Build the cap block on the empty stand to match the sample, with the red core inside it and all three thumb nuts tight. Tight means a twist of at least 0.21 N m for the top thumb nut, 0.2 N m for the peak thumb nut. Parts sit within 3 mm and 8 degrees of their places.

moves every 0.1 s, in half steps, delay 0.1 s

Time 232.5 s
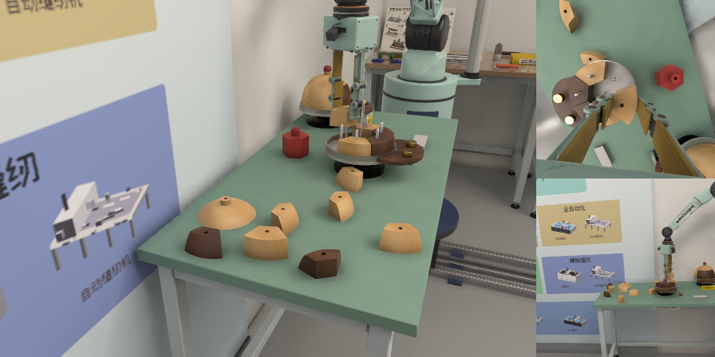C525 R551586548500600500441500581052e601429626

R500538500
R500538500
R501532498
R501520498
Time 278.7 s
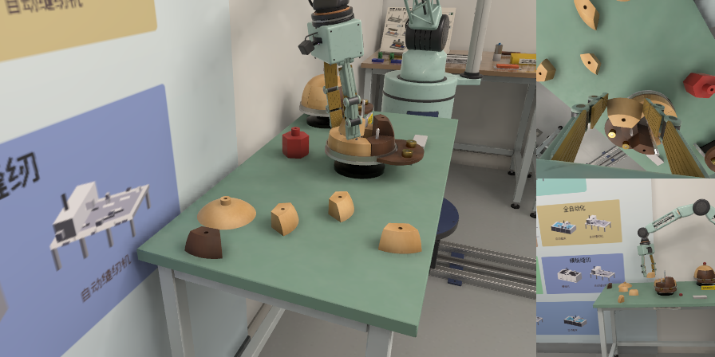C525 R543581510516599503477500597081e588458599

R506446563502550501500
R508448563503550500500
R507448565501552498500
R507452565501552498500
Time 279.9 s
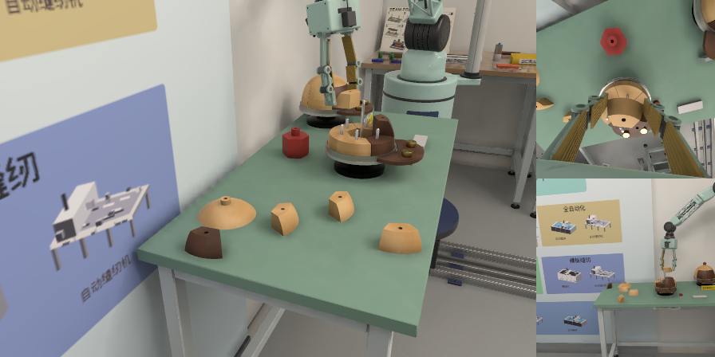C525 R548577550513598484579500562081e597424637

R500516506
hold
hold
hold
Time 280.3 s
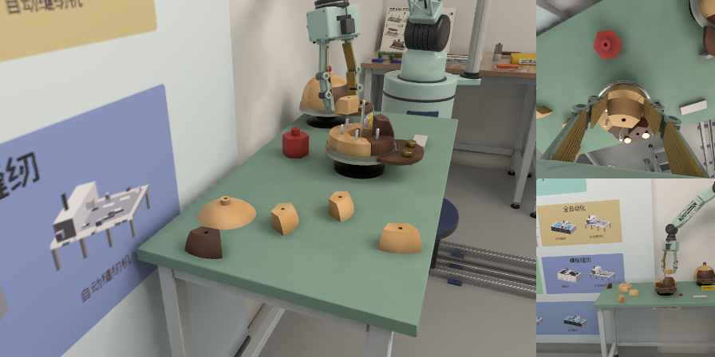C525 R548580551512598484581500559081e597424637

R502500501
R500502503
R500506503
R499510502
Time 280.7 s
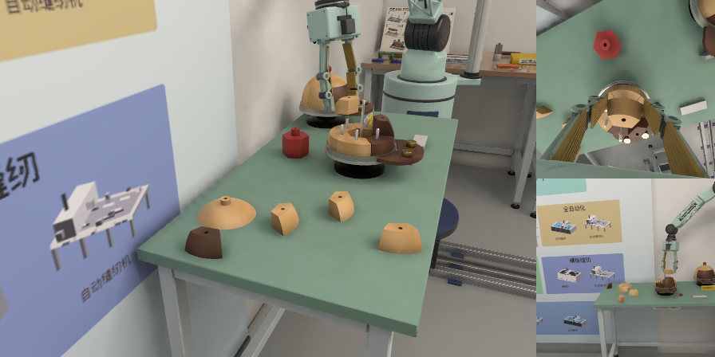C525 R548580552512598484581500559081e597424637

R500510500
R500510500
R500510500
R500512500
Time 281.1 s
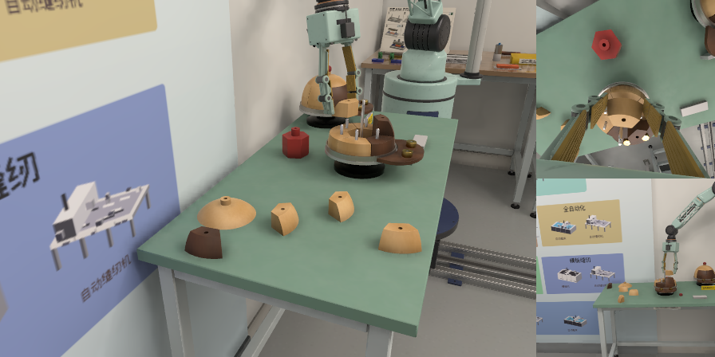C525 R548583552512598484581500559081e596425636

R500512500
R500510500
R500510500
R500510500
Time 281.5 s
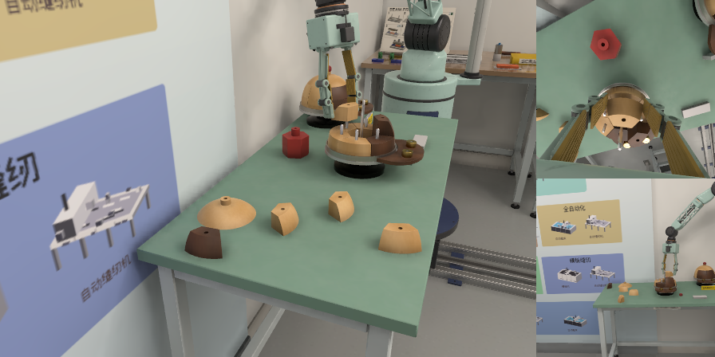C525 R548585552512598484581500559081e595426635

R500510500
R500510500
R500510500
R500510500
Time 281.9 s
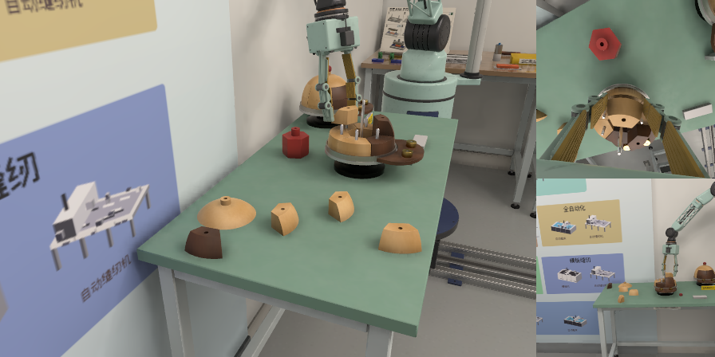C525 R548588552512598484581500559081e594427634

R500510500
R500512500
R500512500
R500512500
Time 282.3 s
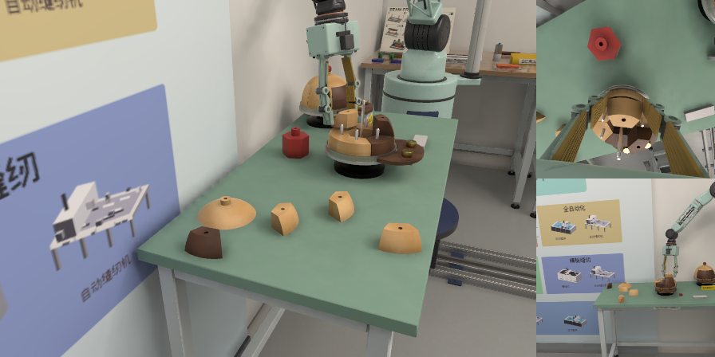C525 R548590552512598484581500559081e593428633

R500510500
R500506500
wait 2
R500502500500500500510
R500502500500500500508
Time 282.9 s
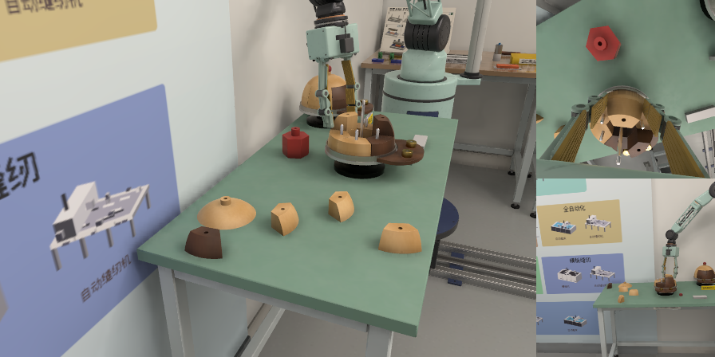C525 R548592552512598484581500559081e593429632

hold
hold
R500490500
R498472499
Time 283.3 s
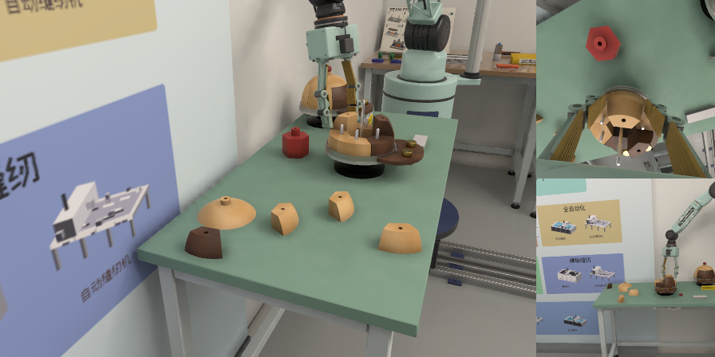C525 R548592552512598484581500559089e593429632

R495450488499492502500
R488432471499480504500
R477436448498468509477
R465460424495454512500
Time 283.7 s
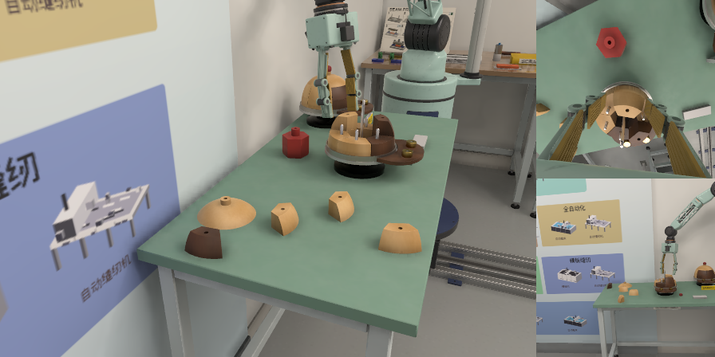C525 R546582549511598484576502565089e595426635

R456492408494442513500
R454510404494438516500
R455522402493440517500
R454530401491440519500
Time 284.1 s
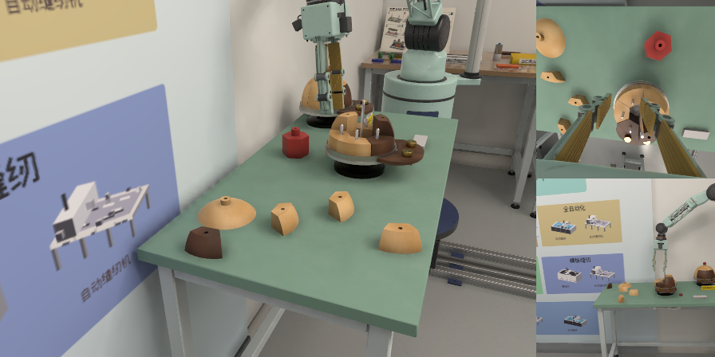C525 R538577531509599485544510589066e592434625

R454534401491438519500
R455534402491440519500
R455534402491440519500
R455536402493440520500
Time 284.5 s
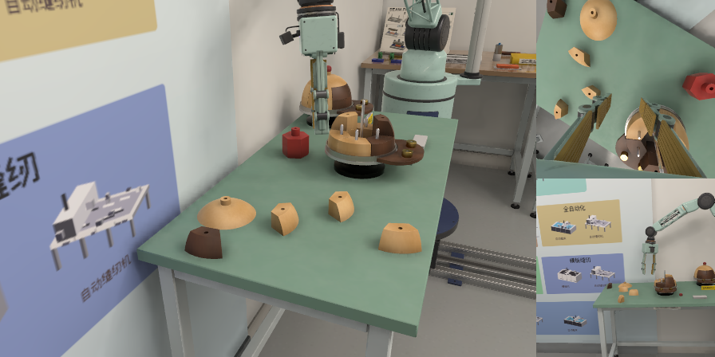C525 R528583510504599485497515599066e586450609

R454536401493440520500
R457536401494440519500
R455536402496440520500
R455536402496440520500
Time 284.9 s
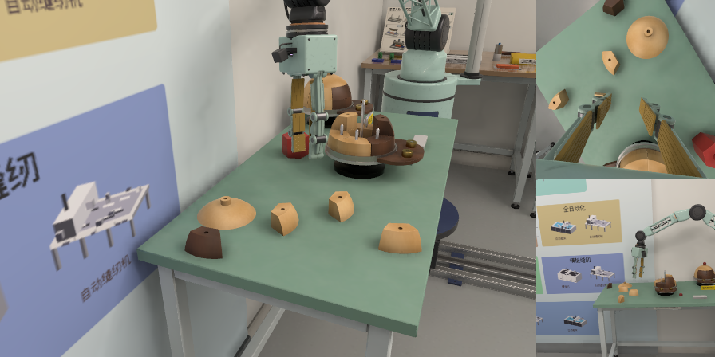C525 R518590489500599485451513586066e580470595

R459534411496444520500
R463534420495452517500
R468532430497458516500
R474532448497470513500
